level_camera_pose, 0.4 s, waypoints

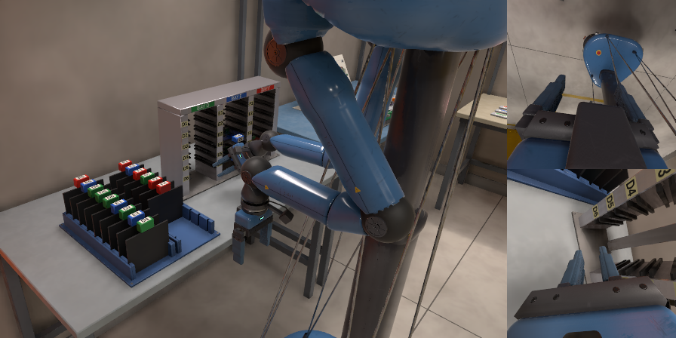R -91 693 1342, -80 59 11, -48 -74 47, 31. L 30 667 853, 0 100 0, 64 0 76, 94. Base. Camera 792, 2 45 89, 100 -5 0
R477673586420559511452426547031 L508667463500600500564500576094 B500500500

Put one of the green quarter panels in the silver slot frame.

R462665552438578491433454558031
